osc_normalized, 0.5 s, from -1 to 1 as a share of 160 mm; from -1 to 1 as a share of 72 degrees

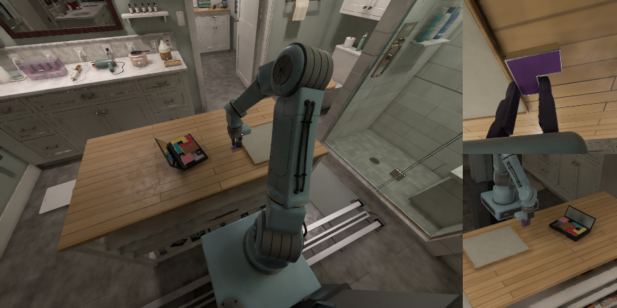R 508 -65 72, 0 0 -100, 0 100 0, 25. Camera 11 155 633, 60 -24 -77, -38 -93 0

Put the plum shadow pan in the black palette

[0.096, 0.414, 0.007, 0.001, 0.002, -0.514, 0.99]
